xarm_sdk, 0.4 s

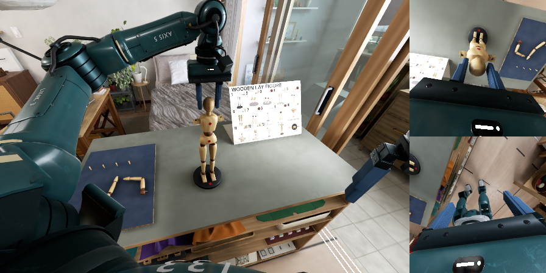R 326 -133 363, 0 0 -100, 0 -100 0, 110. L 480 260 350, 0 0 -100, -65 76 0, 42. Base. Head 31 38. Camera 103 45 570, 67 41 -62, 52 -86 0
right.set_servo_cartesian([326.2, -133.1, 363.1, -179.9, 0.0, 0.0])
right.set_gripper_position(850)
left.set_servo_cartesian([480.2, 260.2, 349.6, -179.9, 0.0, -139.2])
left.set_gripper_position(325)
base.move(0.0, 0.0, 0.0)
head.move(31.2, 38.4)

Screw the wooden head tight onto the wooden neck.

right.set_servo_cartesian([326.4, -133.0, 363.0, -179.9, 0.0, 0.0])
left.set_servo_cartesian([480.2, 260.1, 350.5, -179.7, -0.2, -88.0])
base.move(0.1, 0.0, 0.0)
